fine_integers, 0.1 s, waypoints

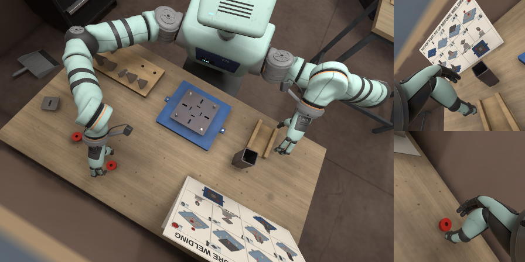R 696 -216 66, 0 0 -100, 100 5 0, 50, tips 13 8 104, 18 71 105, 3 70 105. L 449 275 182, 0 0 -100, -99 -13 0, 68, tips 13 1 104, 17 -79 105, 3 -80 105. Base. Camera 696 20 690, -32 1 -95, -33 94 12
69580,-21572,6619,-21622,-22768,81,4969,1291,820,10417,1791,7058,10541,329,7040,10517,44909,27519,18208,-23552,20736,31,6791,1306,83,10438,1734,-7949,10511,321,-7986,10510,0,0,0

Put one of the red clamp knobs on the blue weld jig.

69856,-21528,6443,-21664,-22798,2,4968,1297,835,10416,1785,7020,10541,304,6982,10486,44882,27506,18218,-23667,20645,46,6785,1311,76,10440,1729,-7967,10508,358,-8044,10545,51,-64,11
